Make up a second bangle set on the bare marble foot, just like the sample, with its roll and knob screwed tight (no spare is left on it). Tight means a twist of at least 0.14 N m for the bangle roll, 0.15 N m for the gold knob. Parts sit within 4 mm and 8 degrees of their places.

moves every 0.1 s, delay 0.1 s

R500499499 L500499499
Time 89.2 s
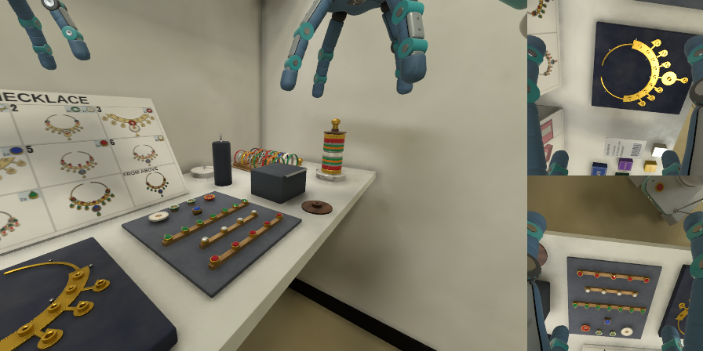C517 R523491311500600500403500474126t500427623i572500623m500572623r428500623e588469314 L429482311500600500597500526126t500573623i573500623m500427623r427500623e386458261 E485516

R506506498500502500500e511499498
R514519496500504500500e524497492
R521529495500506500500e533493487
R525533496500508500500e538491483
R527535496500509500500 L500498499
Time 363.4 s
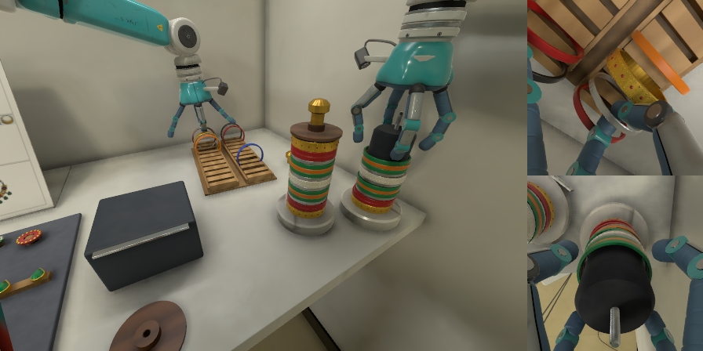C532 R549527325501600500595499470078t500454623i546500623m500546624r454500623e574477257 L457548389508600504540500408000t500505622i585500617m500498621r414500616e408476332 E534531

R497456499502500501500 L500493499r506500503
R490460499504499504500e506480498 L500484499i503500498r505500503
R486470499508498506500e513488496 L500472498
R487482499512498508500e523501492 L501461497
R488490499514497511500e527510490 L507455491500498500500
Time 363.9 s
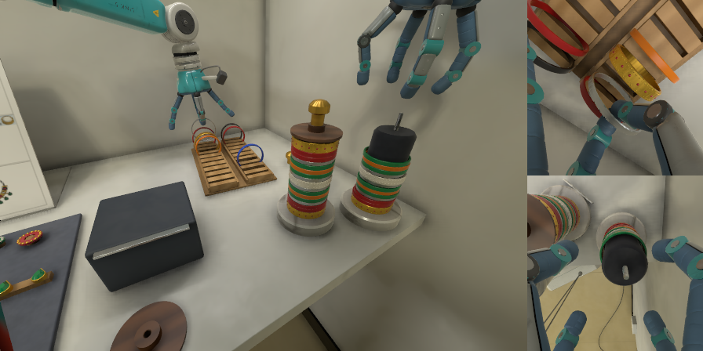C532 R544508326494599509596508472078t500454623i546500623m500546623r454500623e577467257 L457540389508600504540500408000t500505622i584500618m500498621r421500620e408473332 E534531

R487491501514497511500 L515456482499495501500
R485491501514497511500 L520459474499493501500
R484492500514497511500 L522463469499493501500
R484491500514497511500 L524465467498492502500
R484491501515497511500 L525466466498492502500
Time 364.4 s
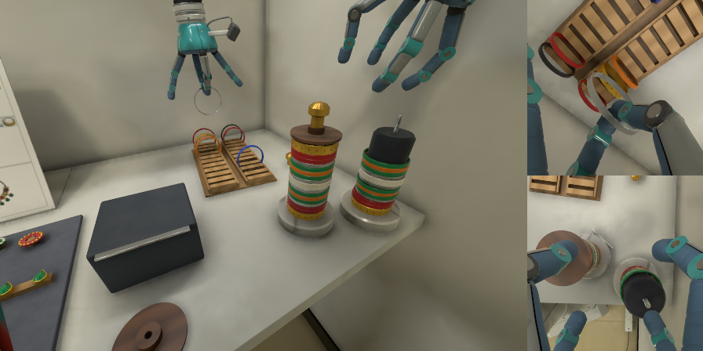C532 R535504327471588536592537485078t500454623i546500623m500546623r454500623e591476250 L468517375506600503551500414000t500505622i585500618m500497622r421500620e406462331 E534531

R484491501515497511500 L525466466499492501500
R483491500514496511500 L524465467499492501500
R483492500514496511500 L524464468498492502500
R483493501515497511500e507520492 L524465469498492502500
R483492501515497511500 L523466470499492501500e518484502
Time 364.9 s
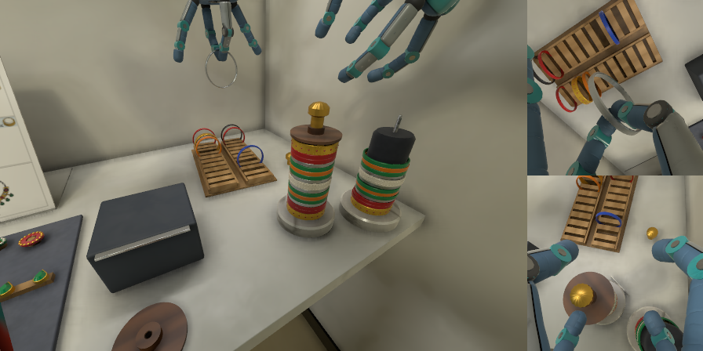C532 R526499328451567556582557503078t500454623i546500623m500546623r454500623e596486246 L482498358502600502564500423000t500505622i585500618m500498622r421500620e413455333 E534531

R482492501514497511500 L522465470499492501500
R481491501514497511500 L520467472498493502500
R482493501514497511500 L518473475499494501500
R483493502515497511500 L513482482499495501500
R483492502515497511500 L506491491
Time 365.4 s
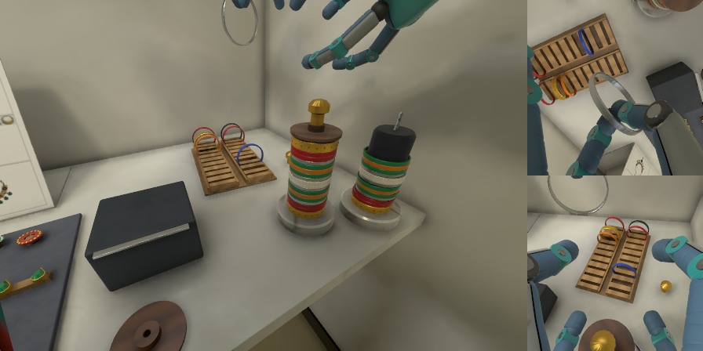C532 R516495330436538567568569525078t500454623i546500623m500546623r454500623e594499242 L492483344500600500573500432000t500505622i585500618m500498622r421500620e423447333 E534531

R483492502514497510500
R483492503514497510500
R484493504515497511500
R486495504514497511500e492511498 L499498499
R484494507510498508500e490502504
